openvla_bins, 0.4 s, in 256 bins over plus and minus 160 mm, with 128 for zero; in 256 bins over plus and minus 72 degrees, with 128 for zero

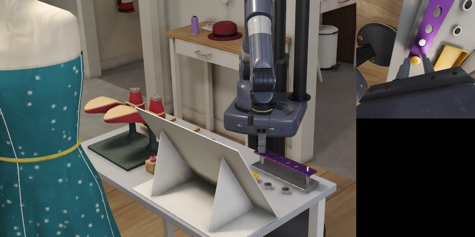R 269 89 1743, 6 92 40, -20 40 -89, 33. Camera 1663, -6 -92 -40

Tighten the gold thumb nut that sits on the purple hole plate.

128 129 128 123 52 95 78
